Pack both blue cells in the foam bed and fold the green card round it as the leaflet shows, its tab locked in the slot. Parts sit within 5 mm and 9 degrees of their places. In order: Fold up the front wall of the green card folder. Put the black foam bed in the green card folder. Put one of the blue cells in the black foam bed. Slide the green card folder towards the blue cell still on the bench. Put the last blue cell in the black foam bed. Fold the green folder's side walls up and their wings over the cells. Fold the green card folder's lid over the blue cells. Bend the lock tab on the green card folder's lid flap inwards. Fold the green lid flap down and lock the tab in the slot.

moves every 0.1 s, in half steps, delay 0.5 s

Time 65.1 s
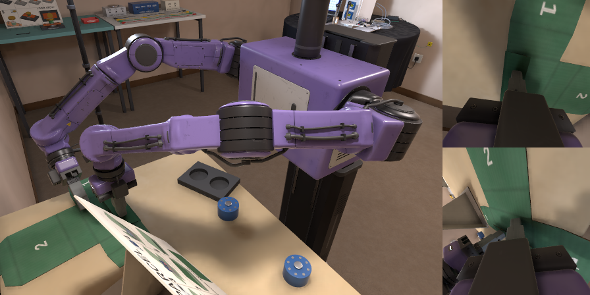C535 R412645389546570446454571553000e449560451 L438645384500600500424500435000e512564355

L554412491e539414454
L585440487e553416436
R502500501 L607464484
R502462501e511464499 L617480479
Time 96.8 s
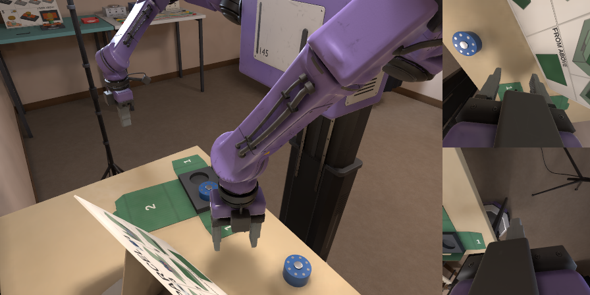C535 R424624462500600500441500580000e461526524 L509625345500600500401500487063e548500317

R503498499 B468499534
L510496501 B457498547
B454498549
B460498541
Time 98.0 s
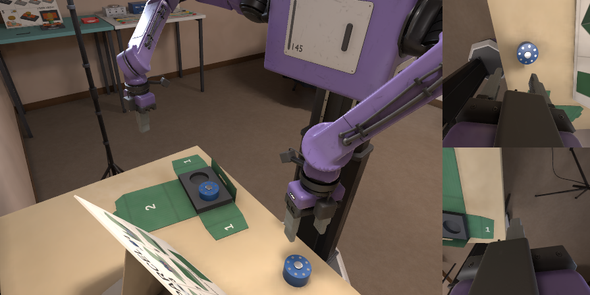C535 R441623452500600500428500569000e465526519 L546624352499600500405499470060e587500330

hold
hold
hold
hold
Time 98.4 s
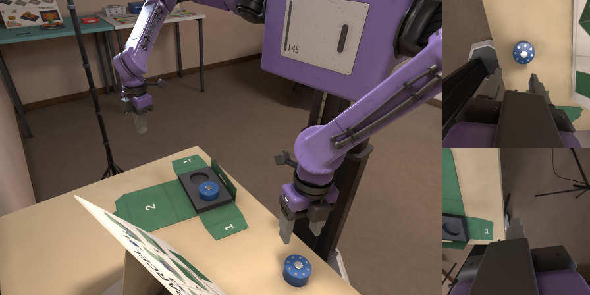C535 R440624452500600500428500569000e465526519 L544625352500600500404500470060e586501330

L501506492500514500504
L498514482500526500508
L498518476500536500500
L498518476500538500504
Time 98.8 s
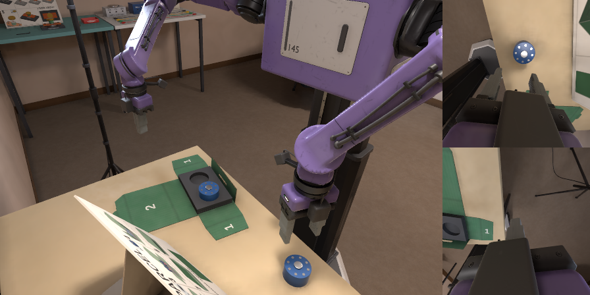C535 R439624452500600500428500569000e465526519 L544625352500600500404500470060e586501330

L498518476500540500500
L499518477500538500503
L498518476500536500500
L499516478500534500500
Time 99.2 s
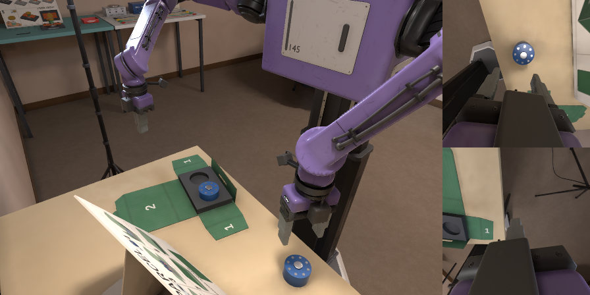C535 R440624452500600500428500569000e465526519 L544626350500600500403500477068e586501329

L499512485500524500500
L501506492500514500500
L499502496
L501500498499502502504
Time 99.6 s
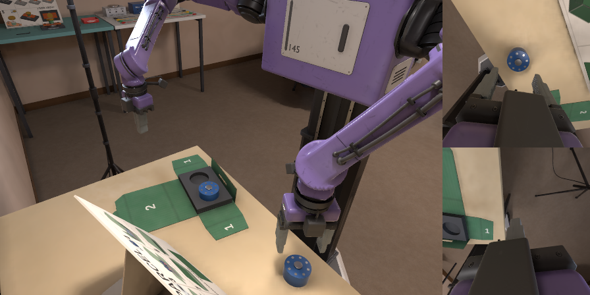C535 R439624452500600500428500569000e465526519 L543629346500600500400500501075e586504328

L500500500
hold
L500500500500500500497
hold
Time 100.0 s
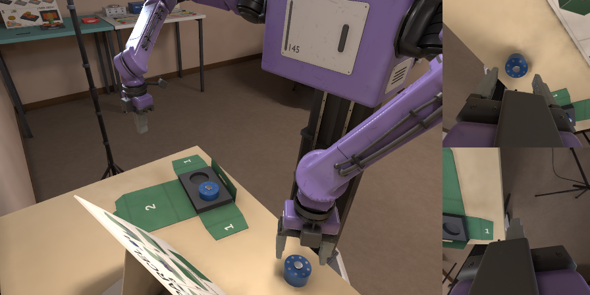C535 R439624452500600500428500569000e465526519 L543632343500600500402500518075e586506327

hold
L499522497
L499542497498498499500
L499558497
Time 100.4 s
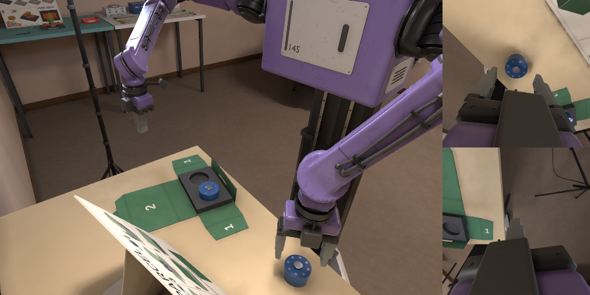C535 R439624452500600500428500569000e465526519 L543632343499600500402499519079e586506327

L499558497
L499540497501500498500
hold
hold
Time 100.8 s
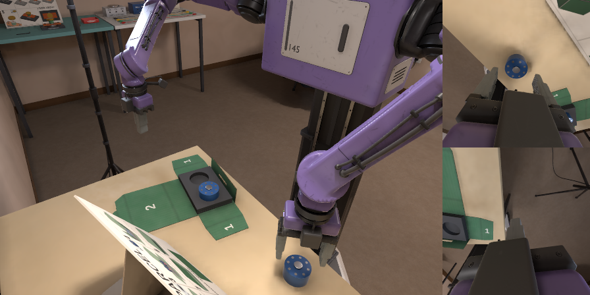C535 R439624452500600500428500569000e465526519 L543632343499600500402499519076e585506327

L502500501500500500474
hold
hold
hold
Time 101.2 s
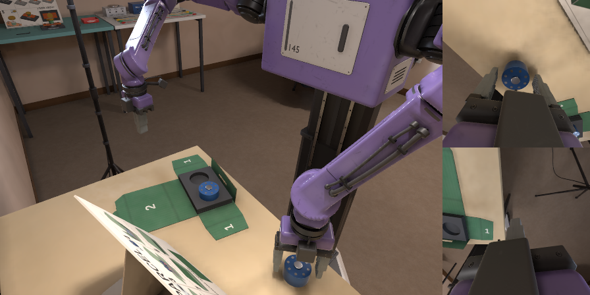C535 R439624452500600500428500569000e465526519 L543642342500600500402500518076e580514327

L500500500
L500500500499500502493
L500500500499500502504
hold
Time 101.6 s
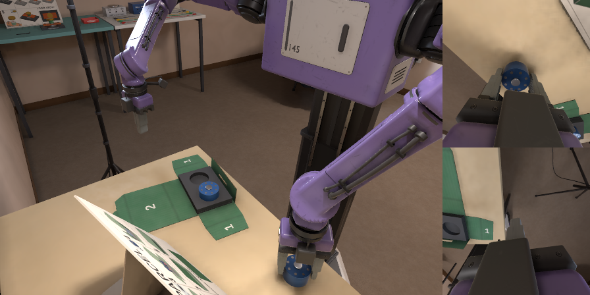C535 R439624452500600500428500569000e465526519 L543643342501600500402501518055e580514327

L500500500500500500500
hold
hold
hold
L497454501
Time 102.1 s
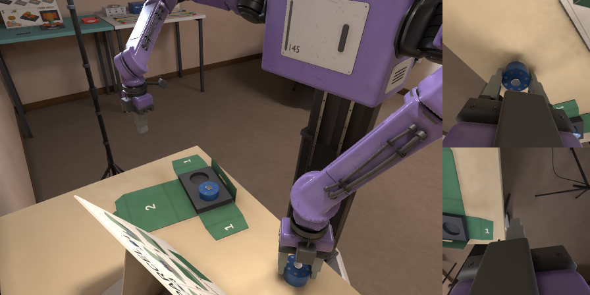C535 R439624452500600500428500569000e465526519 L543643342500600500402500518055e580514327

L492414510
L471406537e509432522
L452434568501498498500
L431466591
L422484600500496500500
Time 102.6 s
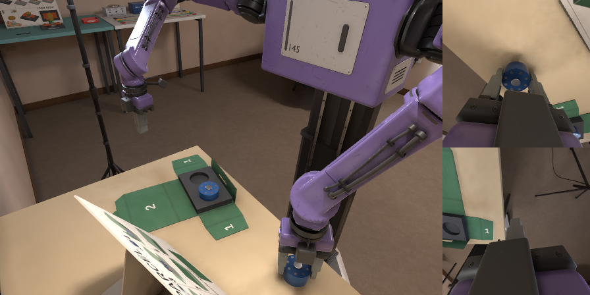C535 R439624452500600500428500569000e465526519 L543643342500600500402500518055e580514327

L418496603
L422498605
L422498605502498501500e420522555
L422498605500496500500
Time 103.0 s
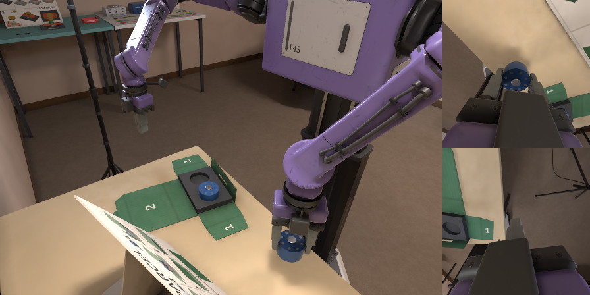C535 R440624452500600500428500569000e465526519 L537629350501600500401501517055e581505330

L420500606
L420502606501496503500
L420500604
L421500602501496503500
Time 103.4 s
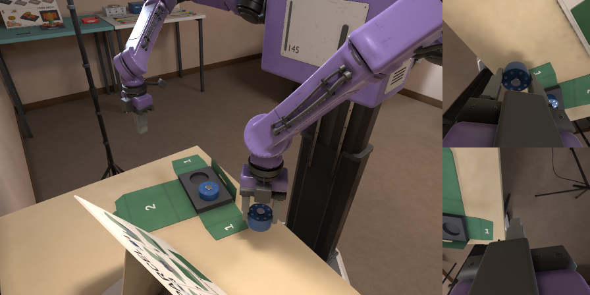C535 R439624452500600500428500569000e465526519 L523628368501600499401501516055e568507338

L423502603
L423502603e453556569
L427502598499498502500e464568555
L432500587e474574544
